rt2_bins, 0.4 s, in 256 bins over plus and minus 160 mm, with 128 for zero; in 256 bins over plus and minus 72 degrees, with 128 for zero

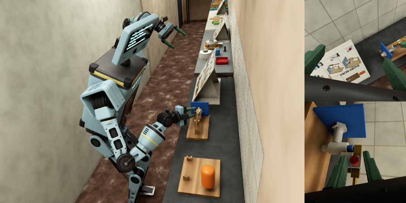R 501 -26 110, 67 72 -19, 0 26 97, 30. L 386 255 459, 80 -21 -56, -49 -76 -43, 110. Base. Camera 663 -1197 887, -29 82 -50, 96 26 -13

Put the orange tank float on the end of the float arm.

0 119 116 131 128 129 128 185 128 128 128 128 128 128 0 128 128 128
